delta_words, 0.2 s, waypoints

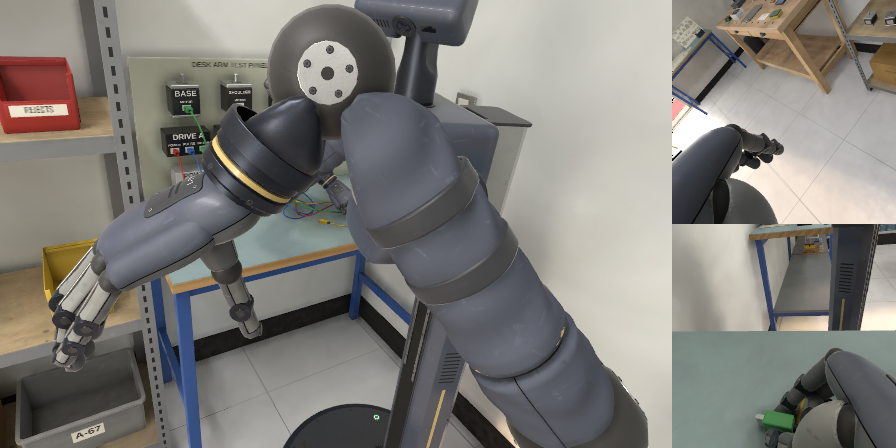R 142 651 1382, 62 74 24, 37 0 -93, 2, tips 15 34 124, 16 58 126, 6 44 68, -10 40 60, -21 39 54. L -105 234 260, 0 100 0, 99 0 17, 96, tips 15 12 123, 21 -106 124, 4 -106 125, -13 -107 122, -28 -104 102. Base. Camera 666, 4 46 89, 100 -9 0

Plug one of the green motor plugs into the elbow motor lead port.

R right 0 close 2t501514495i502487495m500500497r500501496l500501498 L right 0 B500500500
